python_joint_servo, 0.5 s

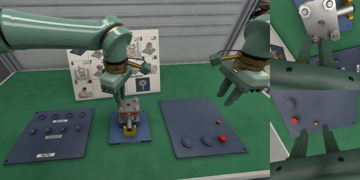R joints 126 59 -105 110 -113 111 -81, 469 -295 142, 0 0 -100, 100 8 0, 30. L joints 122 19 -106 95 -100 95 -72, 495 52 117, 0 0 -100, -91 42 0, 16. Torso joints 257. Base. Camera 184 0 431, 75 0 -67, 0 -100 0
right.servo_j([2.192, 1.034, -1.837, 1.923, -1.967, 1.946, -1.422])
right.gripper.move(0.030)
left.servo_j([2.123, 0.324, -1.849, 1.652, -1.748, 1.667, -1.261])
left.gripper.move(0.016)
torso.move(0.257)
base.move(0.000, 0.000, 0.000)

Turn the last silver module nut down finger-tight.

left.servo_j([2.145, 0.317, -1.878, 1.647, -1.710, 1.636, -2.060])
left.gripper.move(0.011)
